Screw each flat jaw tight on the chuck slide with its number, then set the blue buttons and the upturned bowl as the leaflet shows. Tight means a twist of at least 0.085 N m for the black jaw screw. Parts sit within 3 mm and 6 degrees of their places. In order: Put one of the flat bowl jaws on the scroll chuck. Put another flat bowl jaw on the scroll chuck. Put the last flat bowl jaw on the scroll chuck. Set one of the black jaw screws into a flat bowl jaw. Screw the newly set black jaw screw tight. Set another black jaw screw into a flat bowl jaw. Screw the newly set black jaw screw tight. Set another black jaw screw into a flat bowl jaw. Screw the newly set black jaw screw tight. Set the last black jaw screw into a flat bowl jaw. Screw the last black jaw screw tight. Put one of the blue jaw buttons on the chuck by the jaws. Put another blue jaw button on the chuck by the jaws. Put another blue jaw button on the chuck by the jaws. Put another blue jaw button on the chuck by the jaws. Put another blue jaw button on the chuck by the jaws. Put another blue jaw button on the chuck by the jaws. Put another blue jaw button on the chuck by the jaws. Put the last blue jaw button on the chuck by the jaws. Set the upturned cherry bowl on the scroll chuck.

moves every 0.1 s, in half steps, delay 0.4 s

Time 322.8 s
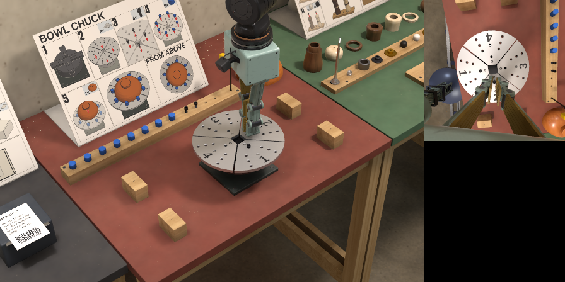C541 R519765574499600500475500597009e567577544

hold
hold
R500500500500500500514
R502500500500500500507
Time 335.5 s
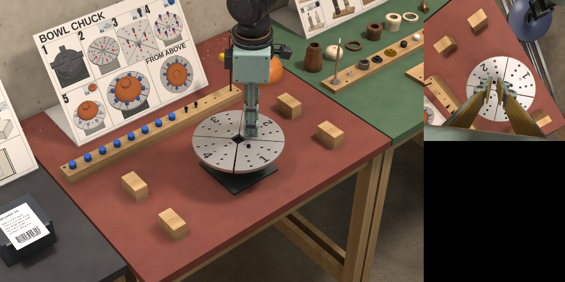C541 R519765574500600500508500400016e567577544

R500500500500416500500
R500500500500418500500
R500500500500418500500
R500500500500416500500
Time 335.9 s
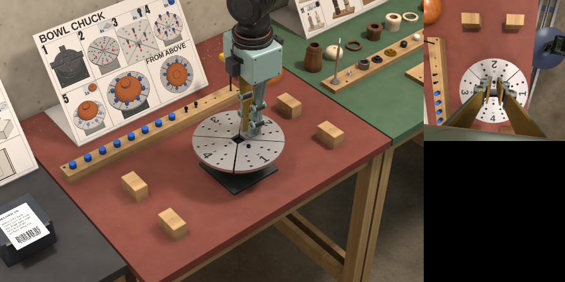C541 R519765574500600500565500424016e567577544

R500500500500416500500
R500500500500416500500
R500500500500418500500
R500500500500416500500
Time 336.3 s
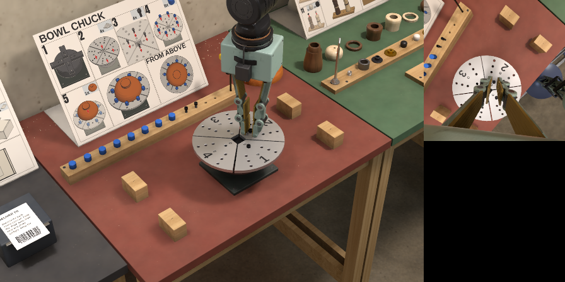C541 R519765574500600500597500475016e567577544

R500500500500416500500
R500500500500418500492
R500500500500440500500
hold
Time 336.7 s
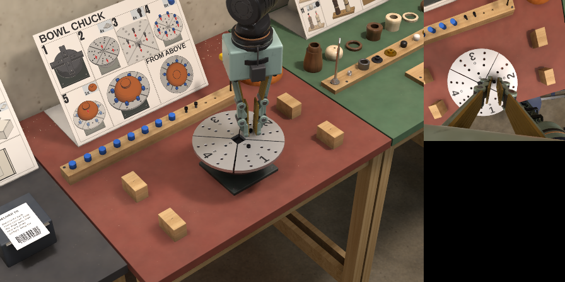C541 R519765574500600500593500536016e567577544

R500500500500518500500
R500500500500556500500
R500500500500578500500
R500500500500584500500
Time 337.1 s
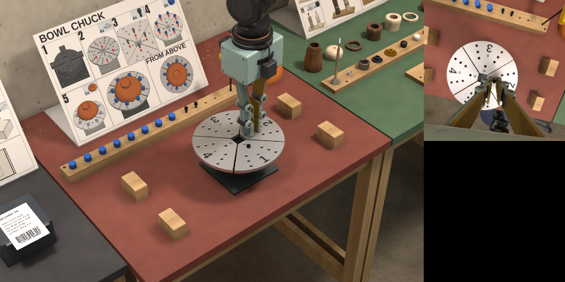C541 R519765574500600500570500571009e567577544

R500500500500584500500
R500500500500584500500
R502500500500584500500
R502500500500582500500
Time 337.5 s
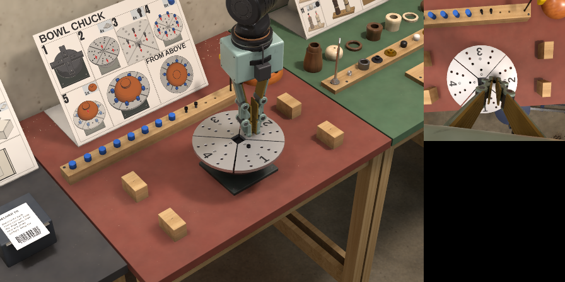C541 R519765573500600500596500530009e567577544

R502500502500582500500
R502500502500584500500
R502500500500584500500
R502500500500582498500
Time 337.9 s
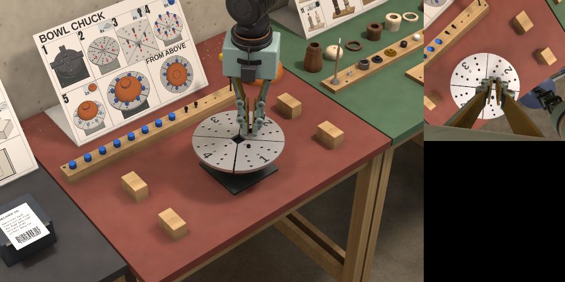C541 R519765574500600501595500469009e567577544

R502500500500582498500
R502500500500582498500
R502500500500584500500
R502500500500584500500
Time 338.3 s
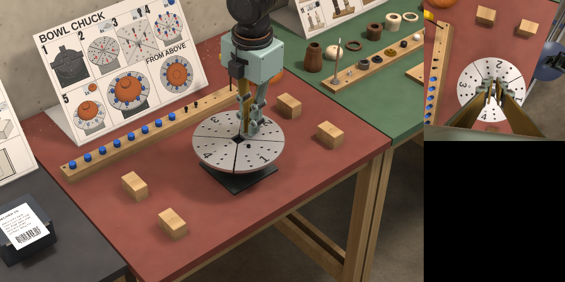C541 R518765574500600500560500420009e567577544

R502500500500582500500
R502500500500582498500
R502500500500582498500
R502500498500582498500
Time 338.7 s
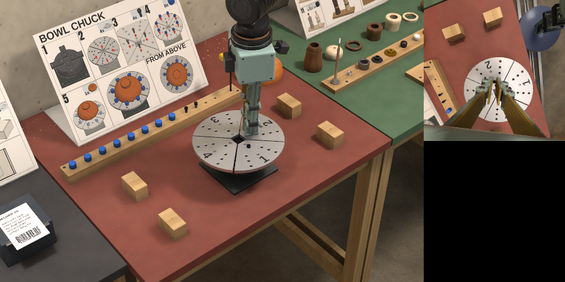C541 R518765574500600500502500400009e567577544

R502500498500582500500
R504500499500582500500
R504500499500584500500
R502500500500584498500
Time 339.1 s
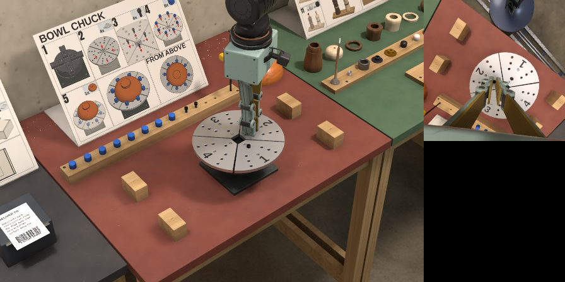C541 R518765575501600500445500417009e566578544

R502500500500584498500
R502500500500582500500
R502500500500582500500
R502500500500582500500
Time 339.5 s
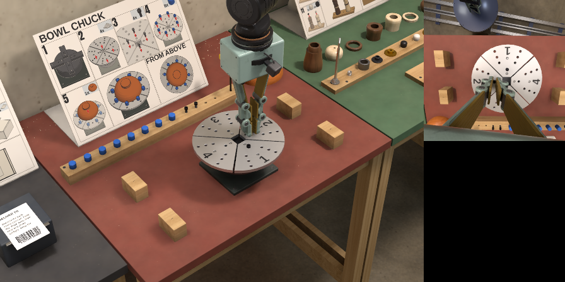C541 R519765575501600500407500464009e567577544

R502500500500584500500
R502500500500584500500
R502500500500582500500
R500500498500582500500
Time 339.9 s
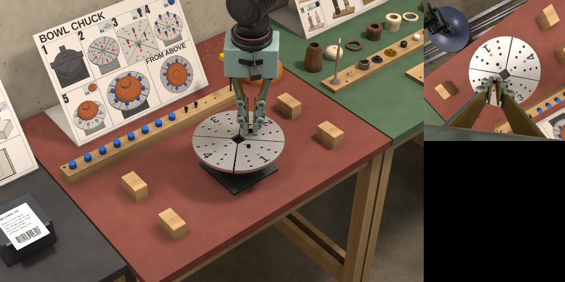C541 R519765575501600500403501524009e567577544

R500500498500582500500
R500500500500584500500
R502498500500582500500
R502498500500582500500
